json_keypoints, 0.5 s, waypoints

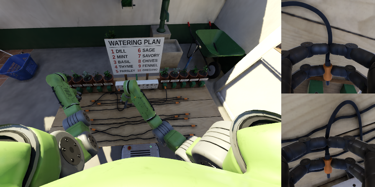R 441 87 58, 10 21 -97, 22 95 23, 0, tips 18 -8 131, 18 6 131, -18 10 130, -18 -12 130. L 492 508 50, -3 11 -99, -28 95 12, 0, tips 19 8 130, 18 -6 131, -18 -11 129, -18 11 128. Base. Camera 102 -2 738, 53 -3 -85, -6 -100 0
{"right": {"points": [429.7, 62.1, 175.1, 439.0, 78.0, 56.1, 443.4, 97.0, 60.7], "thumb": [18.3, -8.1, 131.4], "index": [18.4, 6.1, 130.8], "middle": [-18.4, 10.5, 129.5], "ring": [-18.4, -12.3, 129.6]}, "left": {"points": [494.9, 494.4, 169.1, 488.7, 517.4, 51.0, 494.3, 498.4, 48.7], "thumb": [18.7, 7.8, 130.1], "index": [18.4, -6.3, 130.5], "middle": [-18.4, -11.4, 128.9], "ring": [-18.4, 11.2, 128.4]}, "base": [0.0, 0.0, 0.000]}

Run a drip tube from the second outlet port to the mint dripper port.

{"right": {"points": [504.8, 89.6, 160.1, 501.0, 116.0, 42.7, 501.3, 135.1, 48.7], "thumb": [18.3, 11.9, 113.8], "index": [18.4, -23.5, 103.9], "middle": [-18.4, -16.6, 107.1], "ring": [-18.4, 15.8, 107.5]}, "left": {"points": [514.5, 495.0, 163.3, 510.6, 521.4, 45.9, 511.3, 501.6, 43.1], "thumb": [18.0, -11.3, 115.1], "index": [18.4, 22.7, 104.7], "middle": [-18.4, 16.0, 107.6], "ring": [-18.4, -14.8, 109.4]}, "base": [0.2, 0.0, 0.000]}
